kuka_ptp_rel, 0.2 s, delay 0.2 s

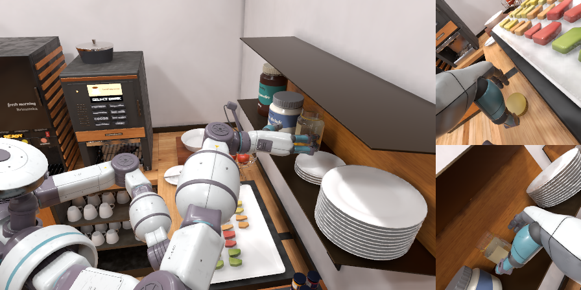R joints 24 116 18 113 44 -76 163, 660 -598 692, 98 -13 -18, -13 -99 0, 102, tips 21 -4 154, 30 119 155, 6 119 154. L joints 106 -14 -101 105 71 -115 158, 418 -275 73, 0 0 -100, -77 -64 0, 91, tips 21 -3 153, 30 -113 155, 6 -114 154. Torso joints 510. Camera -111 -856 1110, 70 50 -51, 58 -81 1

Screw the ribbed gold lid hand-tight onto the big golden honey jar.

R: PTP_REL {A1 -3.88, A2 1.81, A3 1.21, A4 -2.73, A5 -0.18, A6 1.93, A7 1.53}
L: PTP_REL {A1 -2.17, A2 0.05, A3 -0.54, A4 -0.69, A5 -2.17, A6 -0.30, A7 -0.49}
L: GRIP(91.0)
